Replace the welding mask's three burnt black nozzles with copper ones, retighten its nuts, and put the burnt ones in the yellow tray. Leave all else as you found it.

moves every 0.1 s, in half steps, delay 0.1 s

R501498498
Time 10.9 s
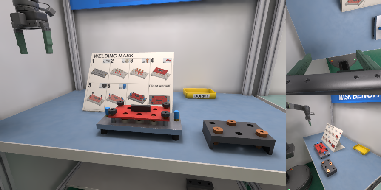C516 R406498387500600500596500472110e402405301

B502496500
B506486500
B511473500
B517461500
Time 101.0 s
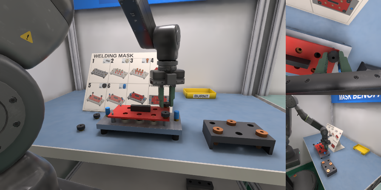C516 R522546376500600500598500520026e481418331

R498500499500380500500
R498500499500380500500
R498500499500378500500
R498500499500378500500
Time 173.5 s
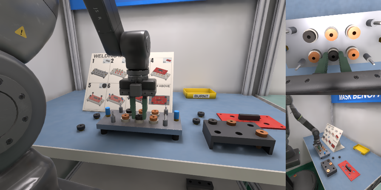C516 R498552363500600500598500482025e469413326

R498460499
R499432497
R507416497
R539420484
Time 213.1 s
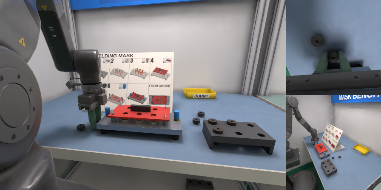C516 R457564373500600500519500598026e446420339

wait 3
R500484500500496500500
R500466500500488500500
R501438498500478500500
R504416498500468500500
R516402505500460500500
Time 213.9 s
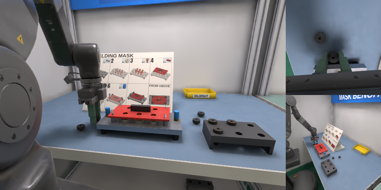C516 R457557373500600500511500599025e447416332

R534404514500454500500
R563434528500452500500
R585470538500454500500
R584498540500462500500
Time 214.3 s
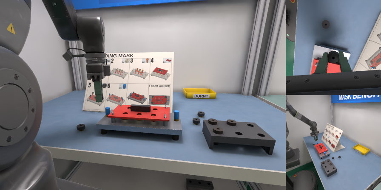C516 R464538376500600500478500598025e453409318

R568512532501472498500
R541518517501484498500
R519518507501492498500
R506512502
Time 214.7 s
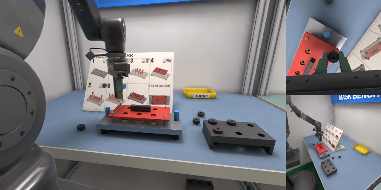C516 R478539383499600500459500591025e459412325

R501504498
hold
hold
R498506499
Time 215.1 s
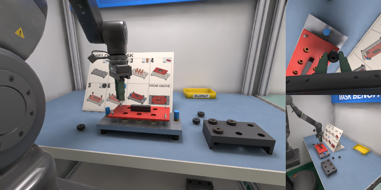C516 R479541384500600500457500590025e459412327

R498512499
R499516497
R501516498
R501516498
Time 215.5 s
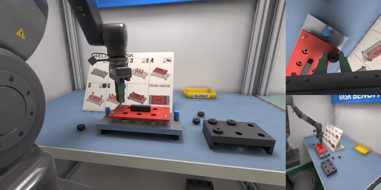C516 R479543384500600500457500590025e459413328

R501512498
R499506497
hold
hold
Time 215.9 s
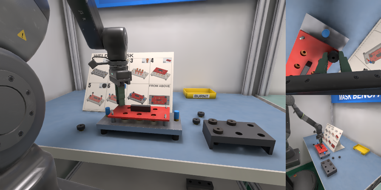C516 R479546384500600500457500590025e459414330

R501502498500528500500
R501502498500560500500
R501502498500590500500
R501502498500608500500
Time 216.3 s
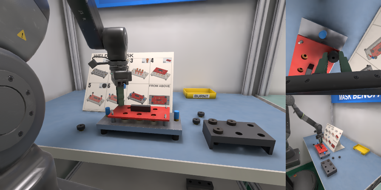C516 R479546384500600500469500595025e459414330

R501502498500616500500
R501502498500618500500
R501502498500618500500
R501502498500618500500
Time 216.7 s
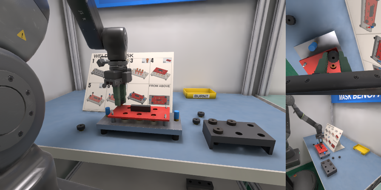C516 R479546384500600500554500584025e459414330

R501502498500618500500
R501502498500618500500
R501502498500618500500
R501502498500618500500
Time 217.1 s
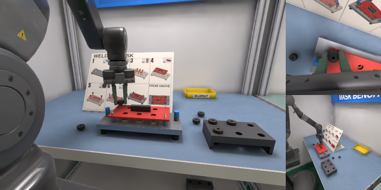C516 R479546384500600500597500524025e459414331

R501502498500618500500
R501502498500618500500
R501500498500618500500
R501500498500618500500
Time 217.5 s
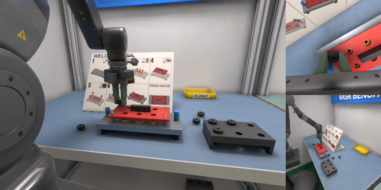C516 R479546384500600500575500434025e459414331

R501500498500618500500
R501500498500618500500
R501500498500618500500
R501500498500616500500
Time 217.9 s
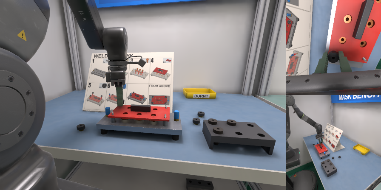C516 R479546384500600500498500400025e459414331

R501500498500616500500
R501500498500614500500
R501500498500598500500
R501500498500576500510
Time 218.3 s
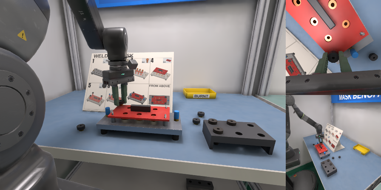C516 R479546384500600500431500428025e459414331

R501500498500542500500
R501500498500516500500
hold
hold
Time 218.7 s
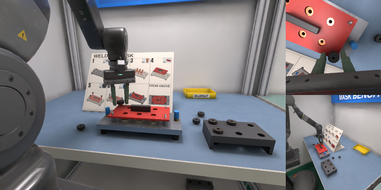C516 R479546384500600500406500467035e459414331

hold
R499498497500468500500
R499498497500436500500
R499500497500408500500
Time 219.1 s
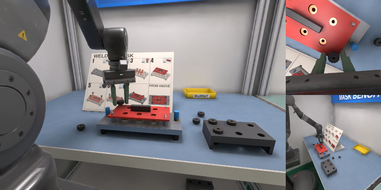C516 R479546384500600500412500453035e459414331

R501500498500390500500
R501500498500382500500
R498498499500380500500
R498498499500378500500
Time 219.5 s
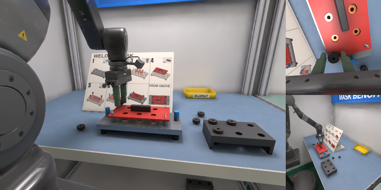C516 R479546384500600500472500404035e459414331

R499498497502378501500
R501498498502380501500
R501498498500380500500
R500500500500378500500
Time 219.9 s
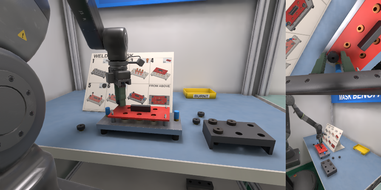C516 R479546384500600500557500418035e459414331

R498500499500378500500
R499498497500378500500
R499498497500380500500
R501498498500380500500
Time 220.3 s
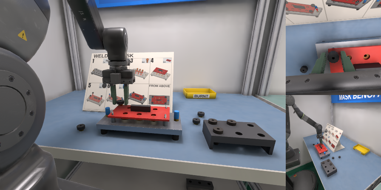C516 R479546384500600500599500483035e459414331

R501500498500378500500
R499500497500378500500
R499498497500380500500
R499498497500380500500
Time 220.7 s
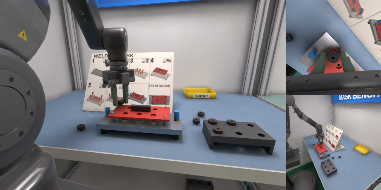C516 R479546384500600500567501574035e459414331

R501498498502378501500
R500500500502378501500
R499498497500380500500
R499498497501380498500
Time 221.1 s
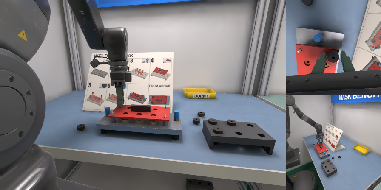C516 R479546384500600500485500599035e459414331

R499498497500382500500
R500500500500398500500
R500500500500422500465
R499498497502456501500
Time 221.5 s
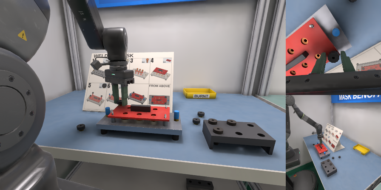C516 R479546384500600499423500564035e459414331

R499498497502484501500
hold
hold
hold
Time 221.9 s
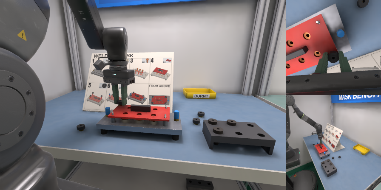C516 R479546384500600500412500547025e459414330

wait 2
R501500498500530500500
R501500498500562500500
R501500498500592500500
R501500498498610499500
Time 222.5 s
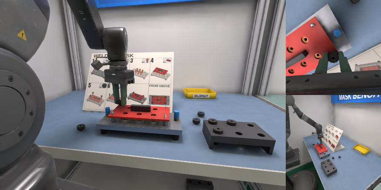C516 R479546384500600500424500565025e459414330

R501500498498618499500
R501500498500620500500
R501500498500622500500
R501500498500622500500
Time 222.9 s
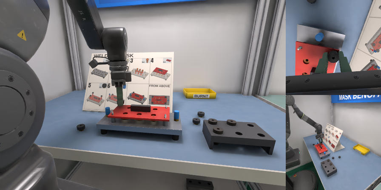C516 R479546384500600500487500599025e459414330

R501500498500622500500
R501500498500620500500
R501500498500620500500
R501500498500622500500
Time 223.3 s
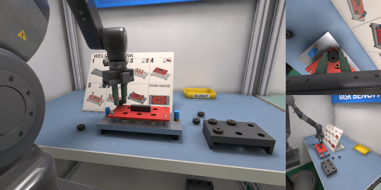C516 R479546384500600500577500564025e459414331

R501500498500622500500
R501500498500622500500
R501500498500622500500
R501500498500620500500
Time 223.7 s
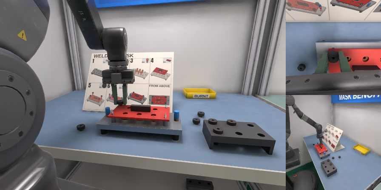C516 R479546384500600500598500480025e459414331

R501500498500620500500
R501500498500622500500
R501500498500622500500
R499500497500620500500
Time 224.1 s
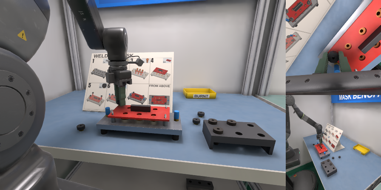C516 R479546384500600500546500411025e459414331

R499500497500620500500
R501500498500622500500
R501500498500622500500
R501500498500618500500
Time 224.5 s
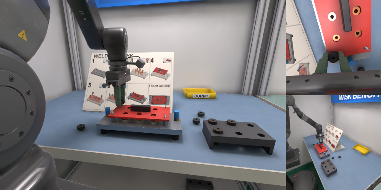C516 R479546384500600500460500409025e459414331

R501500498500602500500
R501500498500578500510
R501500498500544500500
R501500498500516500500
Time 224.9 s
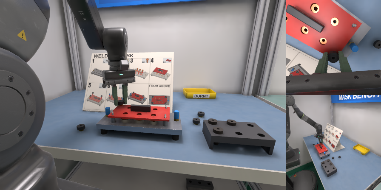C516 R479546384500600500408500460025e459414331

hold
hold
hold
hold
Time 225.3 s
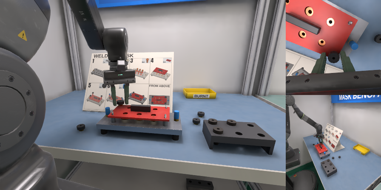C516 R479547384500600500406500466035e459414331

hold
R498498499500470500500
R498498499500438500500
R499498497500408500500
R499498497500390500500
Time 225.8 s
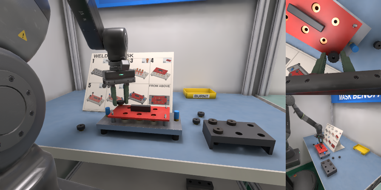C516 R479546384500600500412500453035e459414331

R499500497500382500500
R501500498500380500500
R501500498500378500500
R501498498500378500500
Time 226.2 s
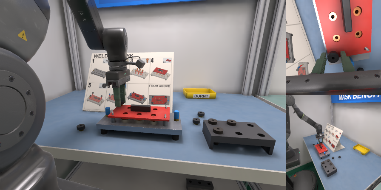C516 R479547384500600500483500401035e459414331

R498498499500378500500
R498498499500380500500
R499498497500380500500
R501500498500378500500
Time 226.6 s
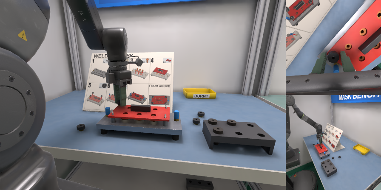C516 R479546384500600500567500425035e459414331

R501500498500378500500
R500498500500380500500
R499498497500380500500
R499498497500378500500
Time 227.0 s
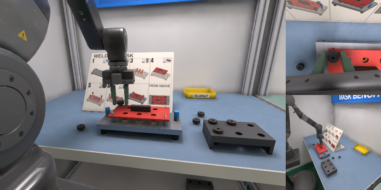C516 R479546384500600500600500505035e459414331

R499500497500378500500
R500500500500380500500
R500500500500380500500
R501498498500378500500
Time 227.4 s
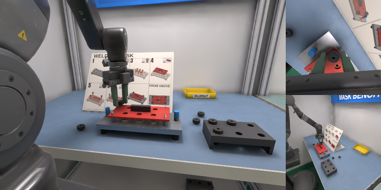C516 R479547384500600500559500581035e459414331

R499498497500378500500
R499498497500380500500
R499498497500380500500
R499498497500382500500
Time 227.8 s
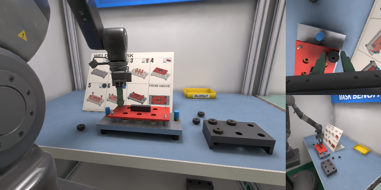C516 R479546384500600500474500597035e459414331

R499500497500398500500
R501500498500422500465
R501500498500456500500
R500498500500484500500
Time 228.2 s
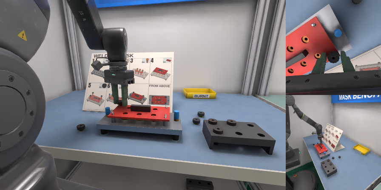C516 R479546384500600499416500554035e459414331

hold
hold
hold
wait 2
R501498498502530501500
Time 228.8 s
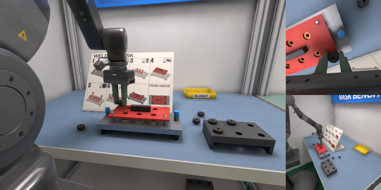C516 R479547384500600499412500547026e459415331

R501498498502562501500
R501498498500592500500
R499498497500612500500
R499498497500620500500
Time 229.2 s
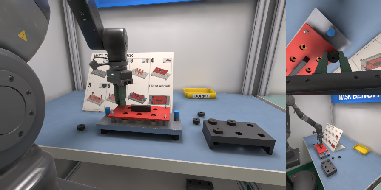C516 R479547384500600499446500584026e459414331

R501498498500620500500
R501498498500620500500
R501498498500620500500
R501498498500622500500
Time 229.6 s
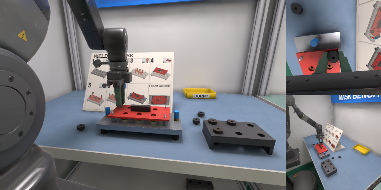C516 R479547384500600500521500598026e459414331

R501498498500622500500
R501498498500622500500
R501498498500620500500
R501498498500620500500
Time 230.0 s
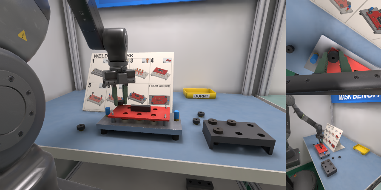C516 R479547384499600500594500535026e459414331

R501498498500622500500
R501498498500622500500
R499498497500620500500
R499498497500620500500
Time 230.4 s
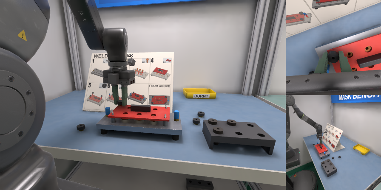C516 R479547384500600501586500449026e459414331

R499498497500622500500
R501498498500622500500
R501498498500622500500
R501498498500622500500
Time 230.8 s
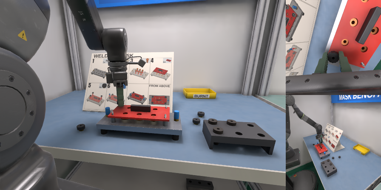C516 R479547384500600500514500401026e459414331

R499498497500620500500
R499498497500620500500
R499498497500618500500
R501498498500602500500
